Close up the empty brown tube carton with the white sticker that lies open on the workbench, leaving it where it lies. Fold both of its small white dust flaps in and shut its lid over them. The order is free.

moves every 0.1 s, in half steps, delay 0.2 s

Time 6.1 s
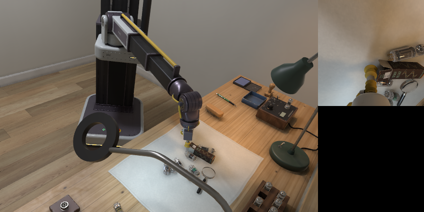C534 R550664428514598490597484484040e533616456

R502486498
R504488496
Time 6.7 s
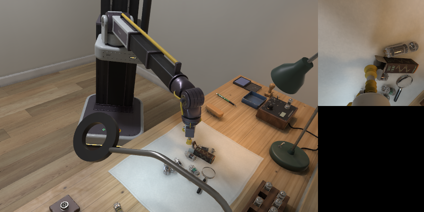C534 R551660428514598490597484484040e534613455

R487510505487502491500
R482510504477502486500
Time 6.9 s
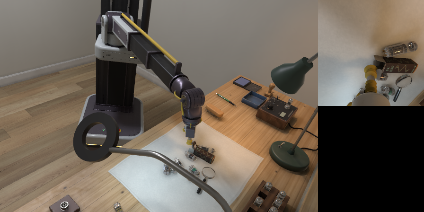C534 R550661428515598488597483484040e533614456

R480508498471502483500
R481506488469500483500
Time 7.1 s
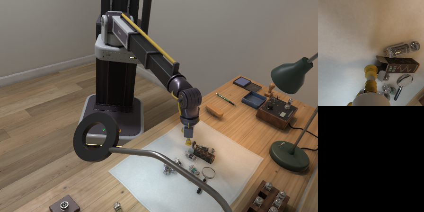C534 R548662428521596480596476485040e530616460

R484502482470500481500
R488502481472502481500
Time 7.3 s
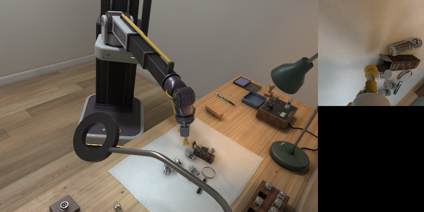C534 R547662427525593472595471487040e525618464

R494502479469502483500
R500502480469502483500
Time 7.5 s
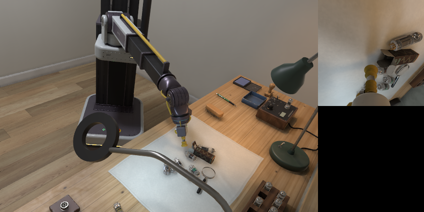C534 R546663425531587463592463490040e521620466

R506502480469500483500
R510502481473500483500
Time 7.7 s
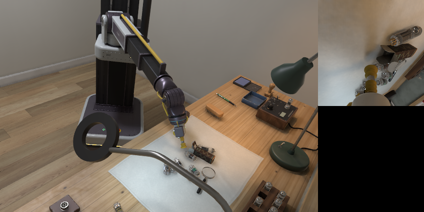C534 R546663423536581454590457494040e519623469

R507502489483500490500
hold
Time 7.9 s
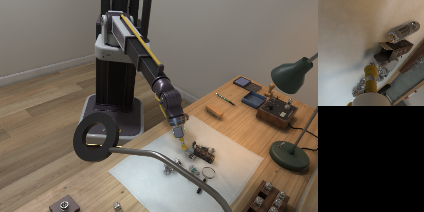C534 R547663421540574446587451498040e518626470

hold
hold
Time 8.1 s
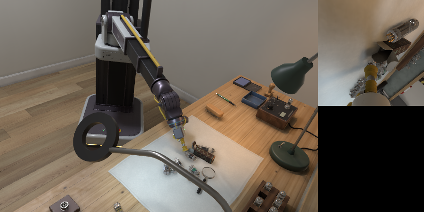C534 R547663421541572444586450500040e518627471

R508502501502500498500
R514504501
R514504505
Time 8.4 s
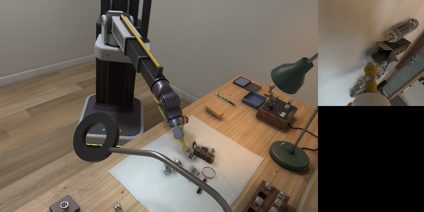C534 R547663421541572444586450500040e518627471

R509502509
R507502511
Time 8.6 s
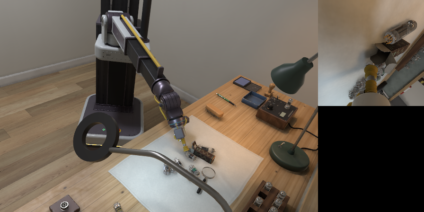C534 R549664421542572444586449499040e519628471

R507502511
R507502509
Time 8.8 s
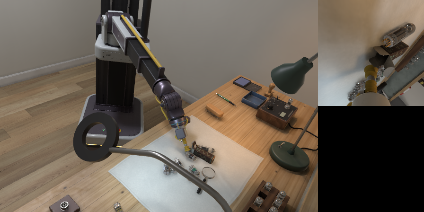C534 R550664422542572444586449499040e520628472

R509502507
R510504505
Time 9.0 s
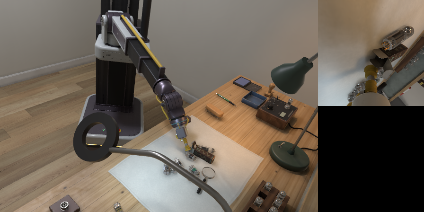C534 R550664423542572444586449499040e520628473

R510504505
R510502505
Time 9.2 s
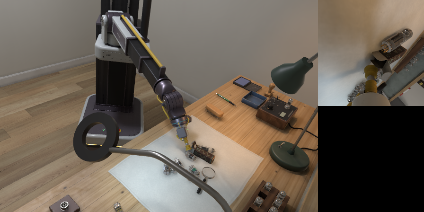C534 R551664424542572444586449499040e521628473

R510502505
R508502503
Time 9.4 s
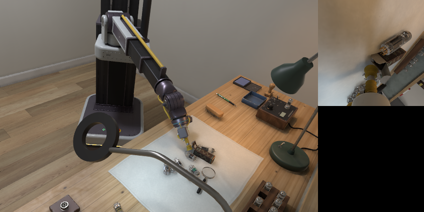C534 R552665424542572444586449499040e522629474

R508502501
R508502499
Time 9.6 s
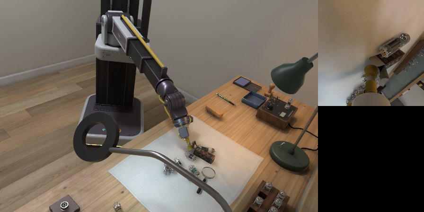C534 R553665425542572444586449499040e523629474

R508504499
R506504499
